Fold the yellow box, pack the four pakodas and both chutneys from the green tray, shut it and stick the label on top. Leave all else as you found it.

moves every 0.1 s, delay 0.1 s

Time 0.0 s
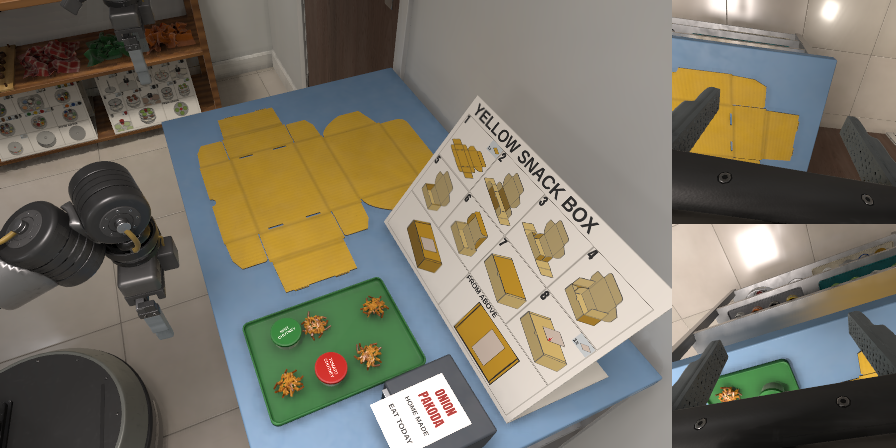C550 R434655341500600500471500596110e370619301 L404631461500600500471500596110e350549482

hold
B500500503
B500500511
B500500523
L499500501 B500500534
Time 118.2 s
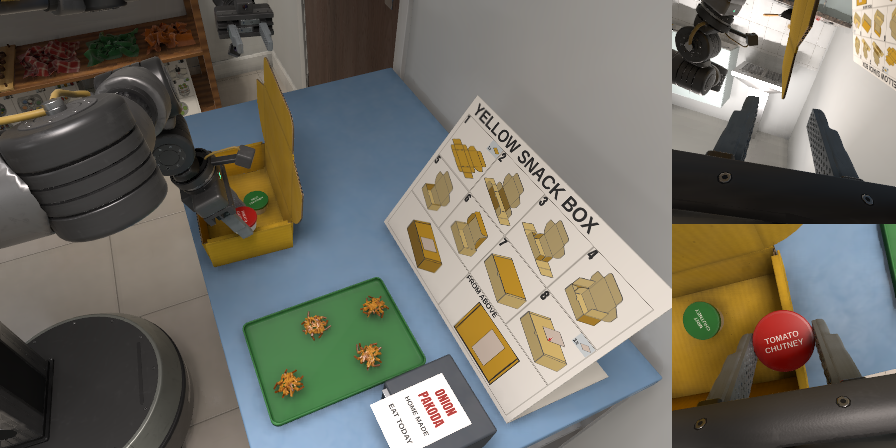C550 R458659386535593512531500405050e447567326 L461617455532500405594509531045e372611507

R474504545
R479511538
R486525528
R492539518
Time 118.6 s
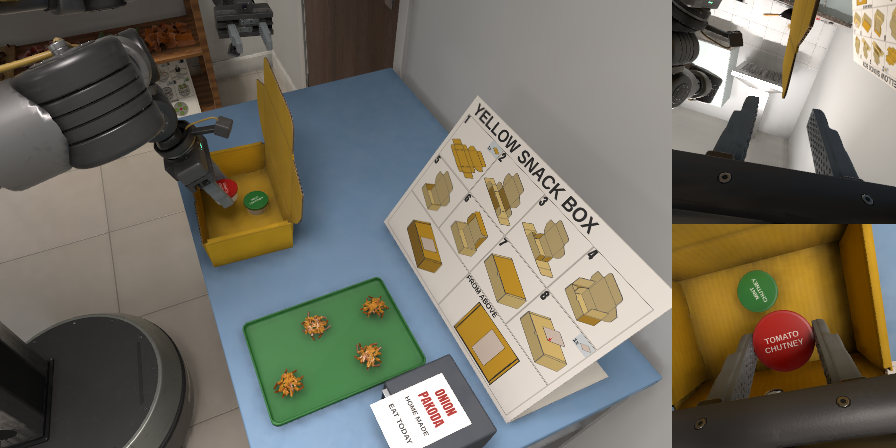C550 R447661403535593511531500405050e441568345 L461617456532500405594509531045e372611507

R498545508
R500542503
R501525499501500499500
R500511499
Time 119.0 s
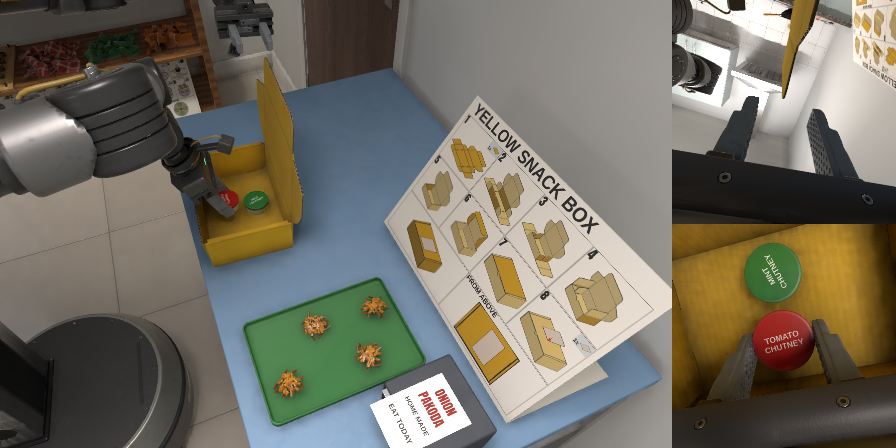C550 R445676408535593511531500405050e440581352 L461617456532500405594509531045e372611507

hold
hold
R500499500
hold
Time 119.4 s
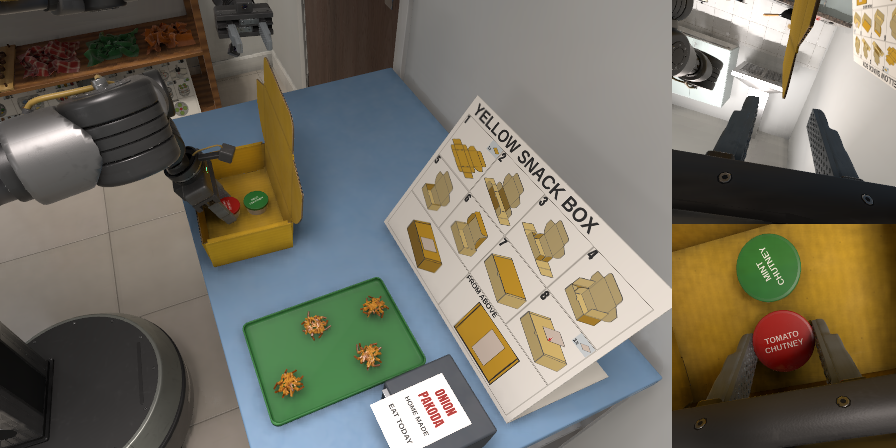C550 R445679408536593512531500405050e441583352 L461617455532500405594509531045e372611507

hold
R500499500
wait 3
R500500500500500500510
hold
hold
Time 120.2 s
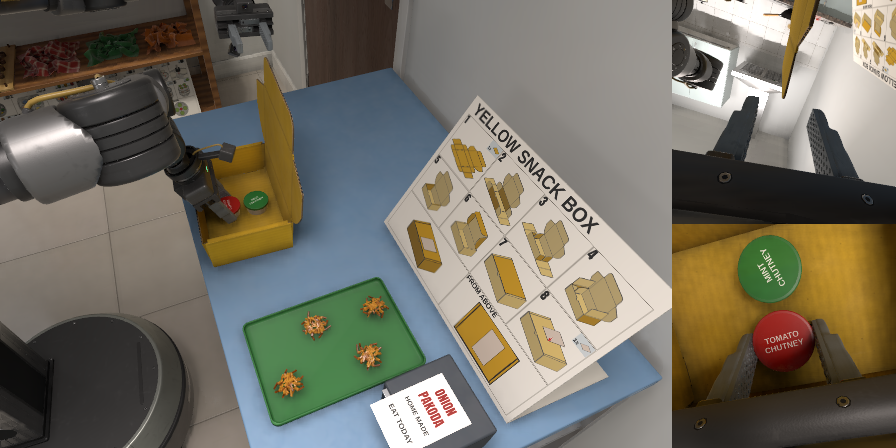C550 R445679408536593512531500405050e441583352 L461617455532500405594509531045e372611507

hold
hold
hold
R499488500e499488500
R498467499e498472498
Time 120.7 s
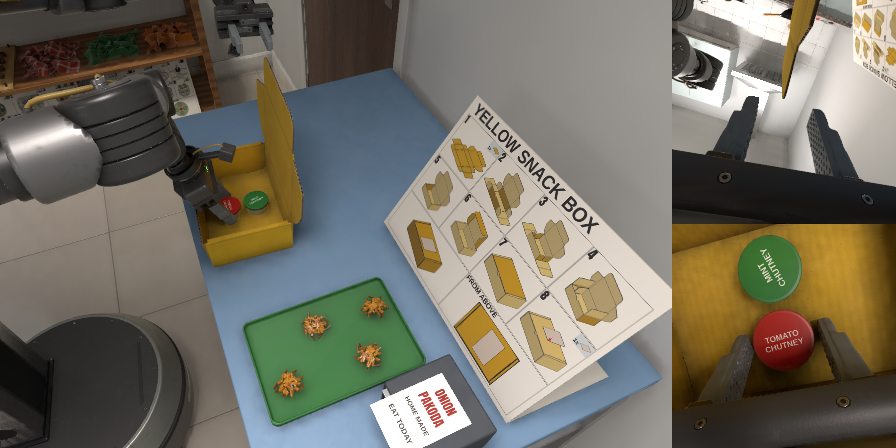C550 R445679408535593512531500405060e441583352 L461617455532500405594509531045e372611507

R500453496
R502453489
R509466478
R518480466
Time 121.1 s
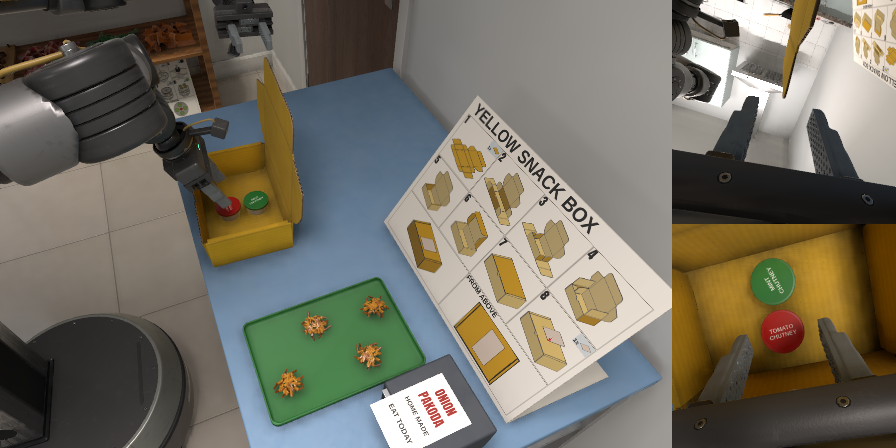C550 R446661405536593512531501405060e441569346 L461617456532500405595509531045e372611507

R526492456499500501500
R529498451
R529500449500500501500e511497444
R528500449
